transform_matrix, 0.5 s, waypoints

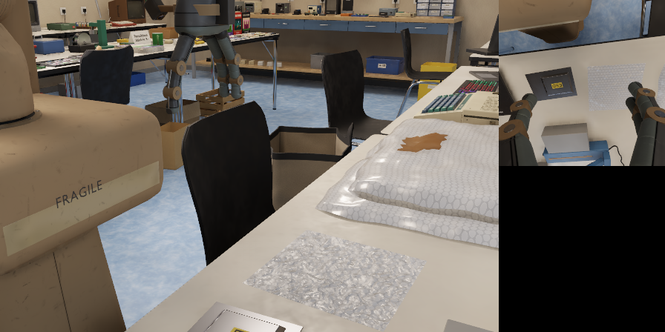R 265 156 1001, 0 0 -100, 7 100 0, 100, tips 0 -58 123, 10 56 124, -10 56 124. Camera 622 -366 1122, -46 83 -32, 87 49 0
matrix: -0.997 0.073 0.000 0.265 0.073 0.997 -0.004 0.156 -0.001 -0.004 -1.000 1.001; gripper: 0.100; thumb: 0.000 -0.058 0.123; index: 0.010 0.056 0.124; middle: -0.010 0.056 0.124

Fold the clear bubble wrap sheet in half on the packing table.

matrix: -0.861 0.509 0.002 0.337 0.509 0.861 -0.003 0.230 -0.003 -0.002 -1.000 0.955; gripper: 0.079; thumb: 0.000 -0.049 0.123; index: 0.010 0.044 0.123; middle: -0.010 0.044 0.123
